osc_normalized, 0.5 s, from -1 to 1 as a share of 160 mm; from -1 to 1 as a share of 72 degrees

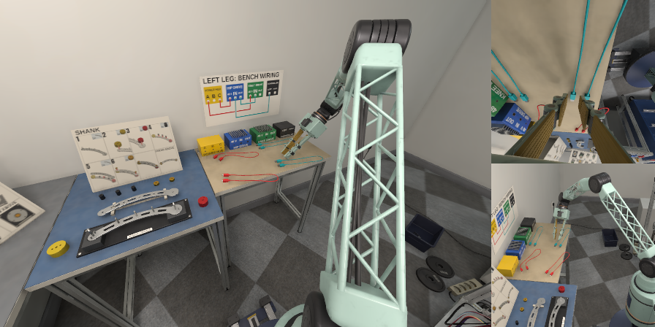R 742 -414 60, 12 62 -78, -98 20 0, 31. Base. Camera 59 173 614, 73 -34 -59, -42 -91 0

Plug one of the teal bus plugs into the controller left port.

[0.035, 0.145, -0.161, 0.000, 0.000, 0.000, 0.65, 0.000, 0.000, 0.000]
